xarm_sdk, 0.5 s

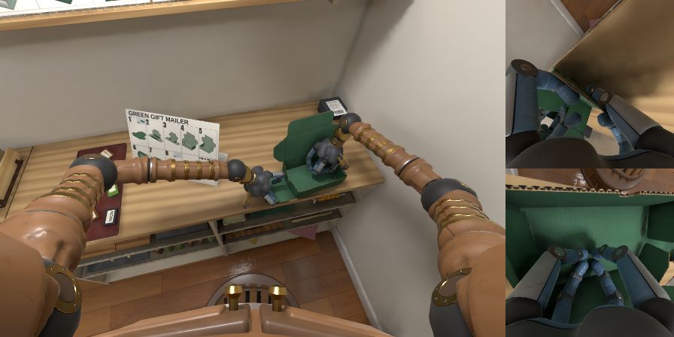R 675 -286 25, -18 28 -94, 45 88 18, 17, tips 0 -18 179, 18 0 178, 0 19 178, -18 0 178. L 576 -73 18, 20 -52 -83, -29 78 -56, 17, tips 0 2 180, 34 -1 131, 0 -34 132, -34 -1 131. Base. Head 1 57. Camera 101 4 923, 54 1 -84, 2 -100 0
right.set_servo_cartesian([674.6, -286.1, 24.7, 169.3, -16.7, 156.1])
right.set_gripper_position(75)
right.move_thumb(0.0, -18.2, 178.5)
right.move_index(18.4, -0.2, 178.3)
right.move_middle(0.0, 18.7, 178.4)
right.move_ring(-18.2, 0.3, 178.2)
left.set_servo_cartesian([576.4, -73.3, 18.0, -146.1, 0.1, -159.6])
left.set_gripper_position(74)
left.move_thumb(0.0, 2.1, 179.9)
left.move_index(33.8, -0.7, 131.3)
left.move_middle(0.3, -34.4, 132.0)
left.move_ring(-34.2, -0.6, 131.5)
base.move(0.0, 0.0, 0.0)
head.move(1.2, 57.3)

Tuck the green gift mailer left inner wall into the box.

right.set_servo_cartesian([671.3, -283.0, 8.4, 169.3, -17.7, 156.2])
right.set_gripper_position(112)
right.move_thumb(0.0, -26.7, 182.3)
right.move_index(18.7, -0.1, 178.5)
right.move_middle(0.1, 19.0, 178.6)
right.move_ring(-53.2, -4.7, 189.2)
left.set_servo_cartesian([587.2, -103.4, 35.3, -157.7, 0.4, -159.6])
left.set_gripper_position(12)
left.move_thumb(0.0, -2.0, 177.1)
left.move_index(33.9, -0.1, 131.8)
left.move_middle(0.5, -34.5, 131.9)
left.move_ring(-34.2, 0.0, 131.9)
base.move(0.1, -0.4, -0.1)
